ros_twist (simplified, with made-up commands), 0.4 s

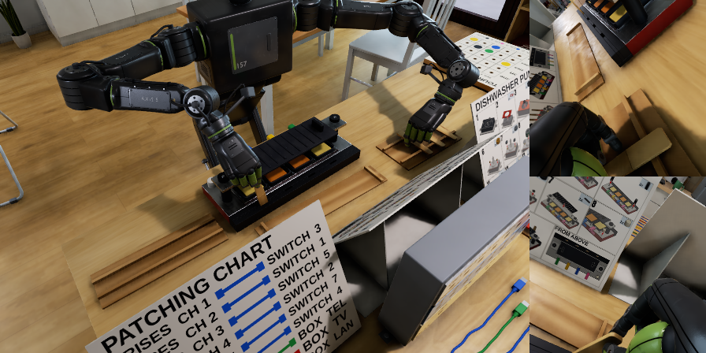R 510 -216 138, 3 19 -98, 100 7 5, 0, tips 16 37 123, 16 52 126, 7 45 63, -10 43 56, -22 41 51. L 504 326 25, 0 0 -100, -8 100 0, 23, tips 15 -20 124, 15 -73 125, 6 -43 74, -10 -40 66, -21 -39 60. Base. Camera 1064 -454 767, -63 30 -71, 47 88 -5

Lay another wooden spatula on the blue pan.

right_twist: {linear: {x: -0.007, y: 0.013, z: -0.003}, angular: {x: -0.17, y: -0.09, z: 0.02}}
right_gripper: {position: 0.000}
right_thumb: {thumb_x: 0.000, thumb_y: 0.000, thumb_z: 0.000}
right_index: {index_x: 0.000, index_y: 0.000, index_z: 0.000}
right_middle: {middle_x: 0.000, middle_y: 0.000, middle_z: 0.000}
right_ring: {ring_x: 0.000, ring_y: 0.000, ring_z: 0.000}
right_little: {little_x: 0.000, little_y: 0.000, little_z: 0.000}
left_twist: {linear: {x: -0.001, y: -0.002, z: -0.001}, angular: {x: 0.00, y: 0.00, z: 0.00}}
left_gripper: {position: 0.018}
left_thumb: {thumb_x: 0.001, thumb_y: -0.011, thumb_z: 0.000}
left_index: {index_x: 0.000, index_y: 0.007, index_z: 0.000}
left_middle: {middle_x: 0.000, middle_y: 0.000, middle_z: 0.000}
left_ring: {ring_x: 0.000, ring_y: 0.000, ring_z: -0.002}
left_little: {little_x: 0.000, little_y: 0.001, little_z: -0.002}
cmd_vel: {linear: {x: 0.000, y: 0.000}, angular: {z: 0.000}}
